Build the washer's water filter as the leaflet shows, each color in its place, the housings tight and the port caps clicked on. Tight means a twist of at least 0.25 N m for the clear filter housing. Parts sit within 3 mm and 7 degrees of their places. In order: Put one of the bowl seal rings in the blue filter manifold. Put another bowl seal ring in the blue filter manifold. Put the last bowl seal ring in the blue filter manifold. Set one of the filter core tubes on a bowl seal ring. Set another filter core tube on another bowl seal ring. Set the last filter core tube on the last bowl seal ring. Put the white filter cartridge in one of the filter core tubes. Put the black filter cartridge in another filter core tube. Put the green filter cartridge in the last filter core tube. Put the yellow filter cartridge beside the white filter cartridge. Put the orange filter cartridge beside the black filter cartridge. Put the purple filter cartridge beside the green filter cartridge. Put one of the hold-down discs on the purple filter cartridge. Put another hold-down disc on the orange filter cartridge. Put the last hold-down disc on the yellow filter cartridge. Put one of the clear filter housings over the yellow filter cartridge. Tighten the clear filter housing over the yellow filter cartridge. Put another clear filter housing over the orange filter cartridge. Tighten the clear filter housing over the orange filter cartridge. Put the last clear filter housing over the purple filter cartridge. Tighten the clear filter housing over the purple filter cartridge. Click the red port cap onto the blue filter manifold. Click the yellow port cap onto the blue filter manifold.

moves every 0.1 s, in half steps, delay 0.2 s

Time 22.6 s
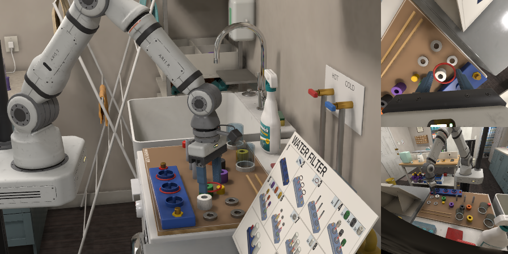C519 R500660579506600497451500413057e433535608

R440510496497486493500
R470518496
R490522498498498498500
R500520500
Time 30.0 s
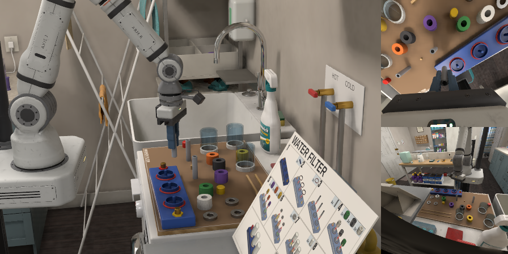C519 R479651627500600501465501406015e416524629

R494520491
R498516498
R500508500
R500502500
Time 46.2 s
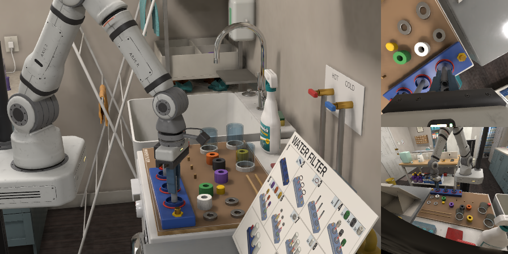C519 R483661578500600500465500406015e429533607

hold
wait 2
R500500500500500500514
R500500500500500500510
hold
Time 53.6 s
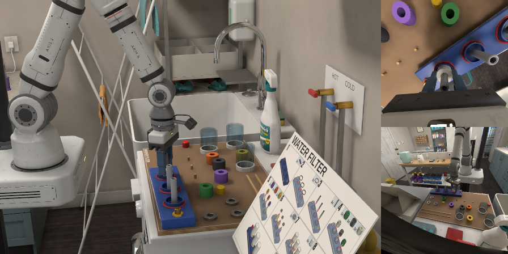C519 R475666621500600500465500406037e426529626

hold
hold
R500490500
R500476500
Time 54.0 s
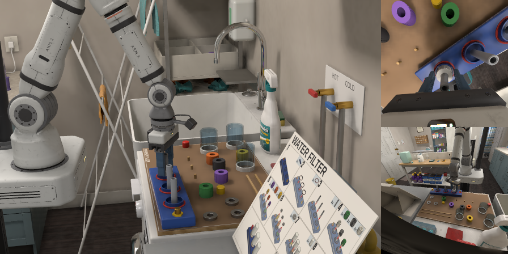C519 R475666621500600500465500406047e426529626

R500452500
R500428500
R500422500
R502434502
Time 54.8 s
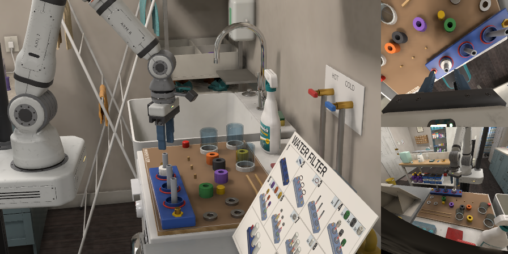C519 R479646624501600500465500406048e412523629

R588528567500508500497
R594550572500510498500
R594568570502510498500
R593576566502508498500
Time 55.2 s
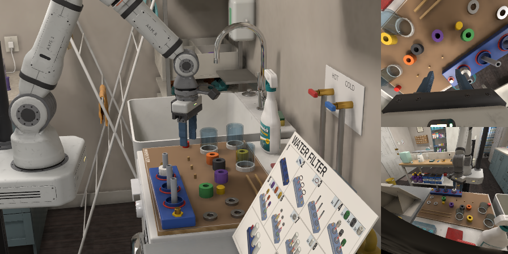C519 R497652637500600499458499409050e429530634

R575566552500506498500
R552546537500504498500
R529524520
hold
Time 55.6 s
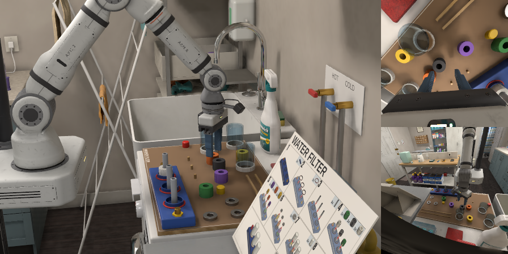C519 R513665649500600499454499411051e447542640

hold
R500498500500502500500
R500500500
hold
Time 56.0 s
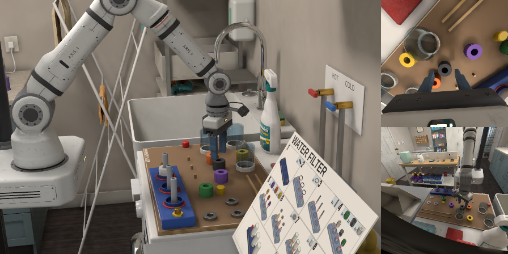C519 R515666650500600500453500412051e449543640

R500506500
R500516498
R500524498
R500524498
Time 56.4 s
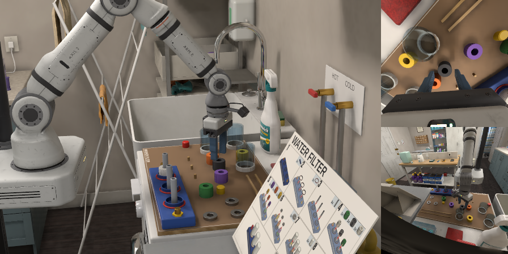C519 R515668650500600500453500412051e450544640

R498522500
R498516500
R500510500500500500460
R500504500500500500460
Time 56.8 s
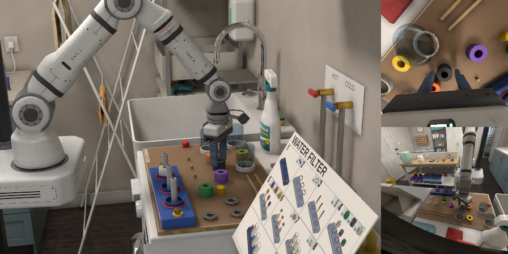C519 R515673649500600500453500412051e452546640

R500500500500500500460
R498498500500500500460
hold
R500500500
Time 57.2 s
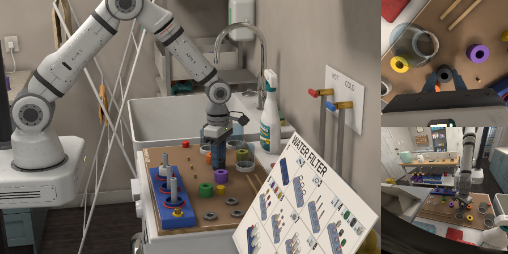C519 R515673649500600500453500412038e452547641

R498488498
R494468491500498500500
R478440469
R457416438500496500500
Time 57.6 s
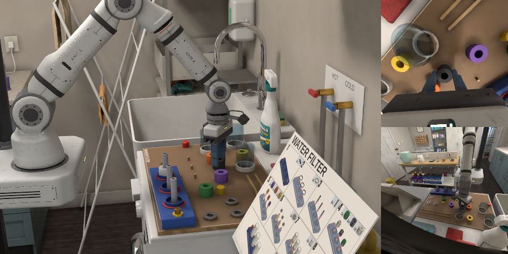C519 R514670649500600500454500411038e450545640

R440400412500494500500
R428396400500492500500
R421412394500492502500
R418442392500490502500
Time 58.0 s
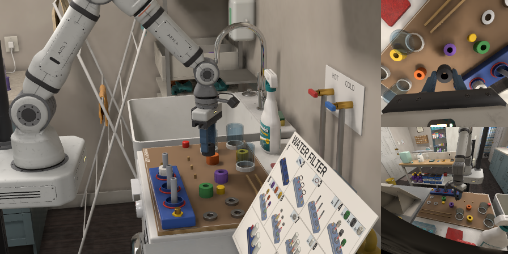C519 R503650632501600500457501409038e432531631

R422470392498490502500
R423490395498492502500
R435506409498494502500
R454520434
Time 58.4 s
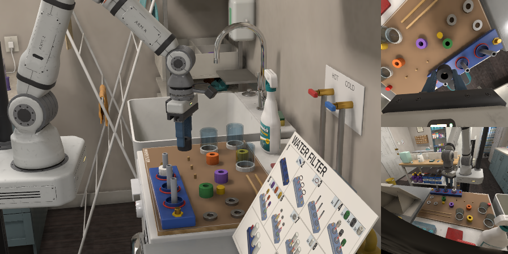C519 R486642609501600500464501407038e415524624

R475524462500498502500
R491518484
R497510495
R500504500
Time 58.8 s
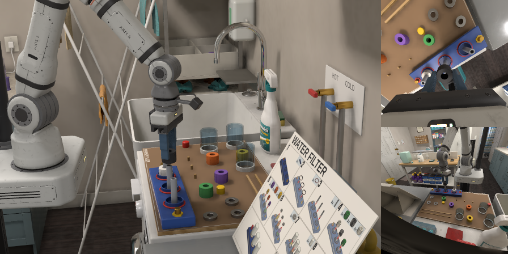C519 R479646599500600500465500406038e415524620

hold
R500500500
hold
R500502500
R500506500
R500510500
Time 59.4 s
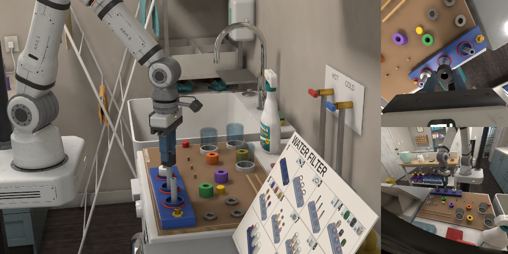C519 R479647599500600500465500406038e415524620

R498514500
R498522500
R500536500
R502544500
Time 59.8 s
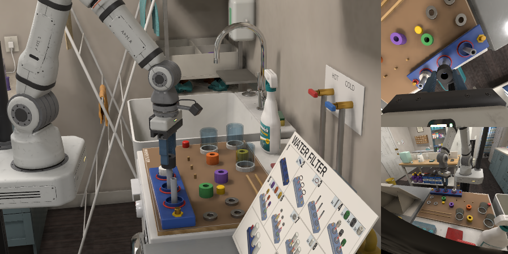C519 R479650599500600500465500406038e417525620

R502546500
R500546500
R498546500
R500536500
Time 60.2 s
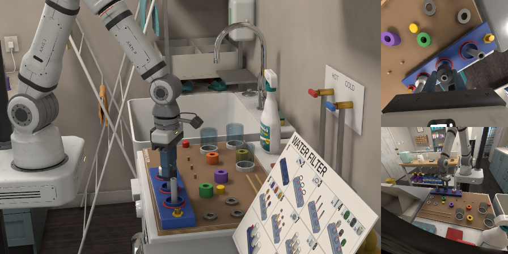C519 R479660599500600500465500406038e425529617

R500522500
R498510500
hold
R500500500
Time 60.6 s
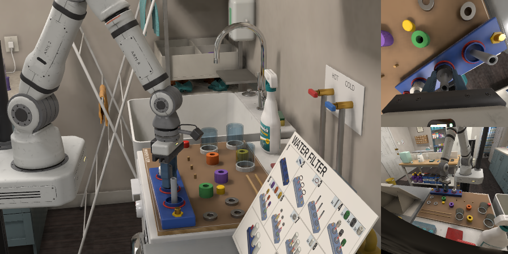C519 R479666599500600500465500406038e429531616

hold
hold
R500500500500500500514
R500500500500500500510
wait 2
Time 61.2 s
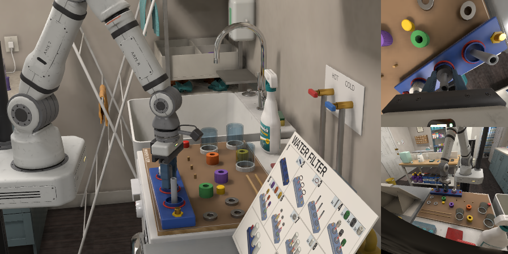C519 R479666599500600500465500406043e429531616

hold
hold
R500490500
R500472500
R500446502
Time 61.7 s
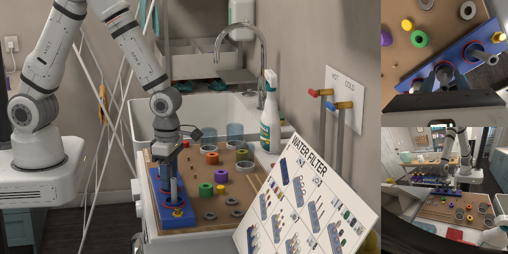C519 R479665599500600500465500406048e428531616

R498422502
R502420500
R506438501
R529466506500500500505
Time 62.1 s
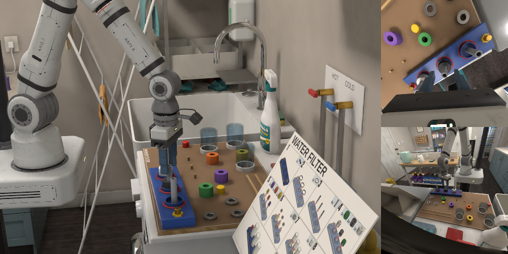C519 R479651599500600500465500406048e418525619

R561492510
R587520515
R598544518500500500497
R584564517
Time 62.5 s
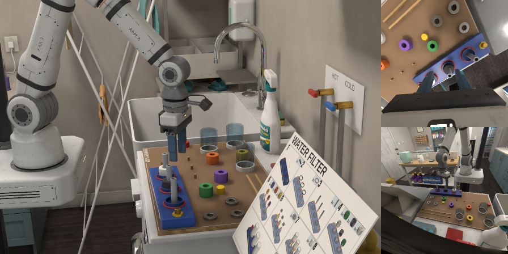C519 R490648601500600500465500406053e424528620

R555578511
R527572506
R508552502
R500528500
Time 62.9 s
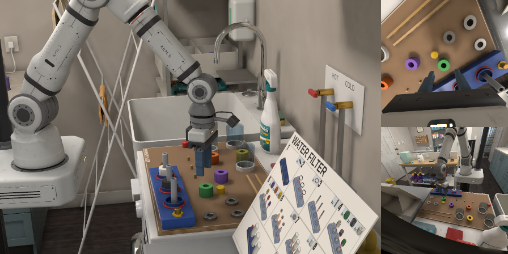C519 R504663604500600500465500406050e441538618

hold
R500502500
hold
hold
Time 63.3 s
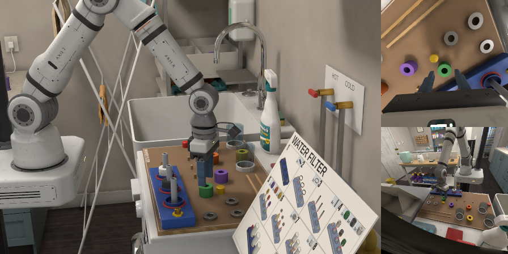C519 R504667604500600500465500406050e443539618

R500510500
R500520500
R500526500
R498524500
R498520500
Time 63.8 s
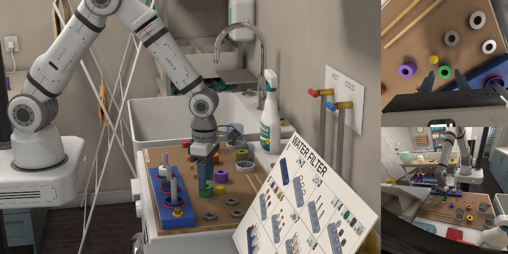C519 R504670604500600500465500406050e445541617

R498512500500500500460
R500506500500500500460
R500502500500500500460
R500500500500500500460
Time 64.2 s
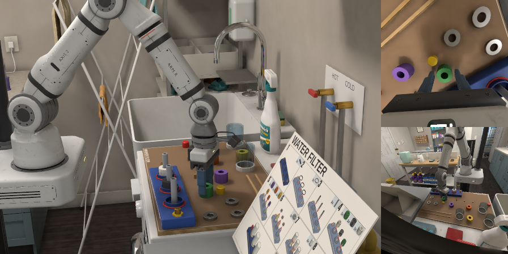C519 R504673604500600500465500406044e447543617

R500500500500500500490
R500500500500500500490
R500496500500500500490
R500484500
R498468498
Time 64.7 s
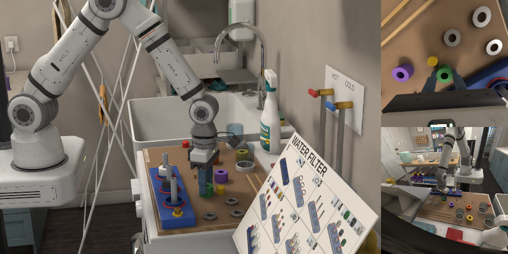C519 R504674604500600500465500406038e447542617

R492442490
R482420476
R468412459
R454414444
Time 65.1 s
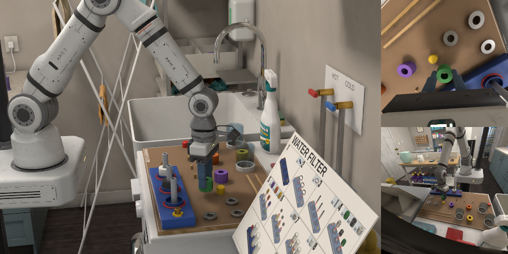C519 R503664603501600500465500406038e439537617

R446422432
R443434427
R447462430
R451488439
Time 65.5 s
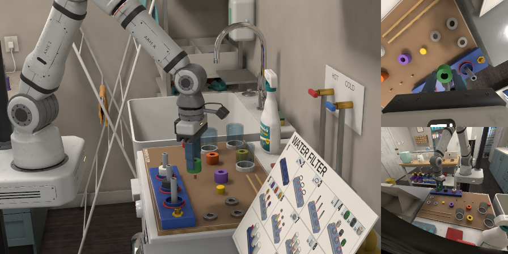C519 R493646590501600500465501406038e423528615

R464508456
R479518473
R490518488
R497514495
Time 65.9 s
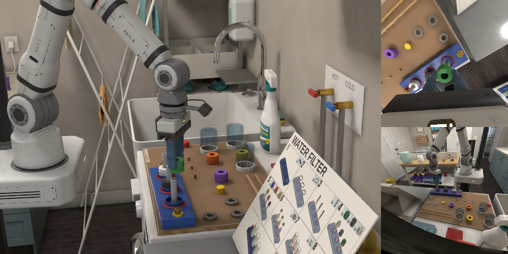C519 R483644578500600500465500406038e420528611

hold
hold
hold
R500502502
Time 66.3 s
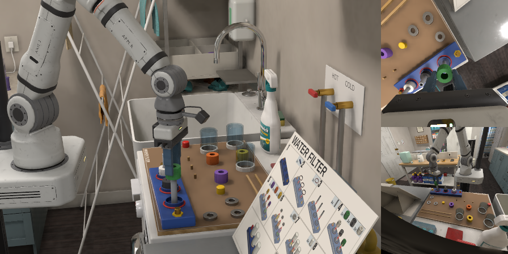C519 R483647577500600500465500406038e421528611

R500508502
R500512502
R500518500
R498530500
R498540500
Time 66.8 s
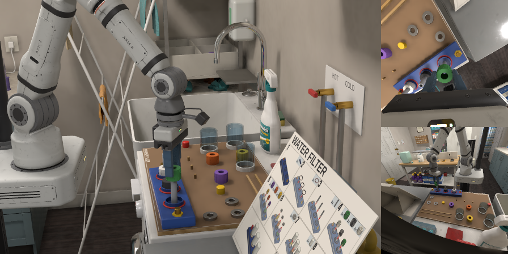C519 R483649578500600500465500406038e422529610

R500544500
R500546500
R500546500
R500542500
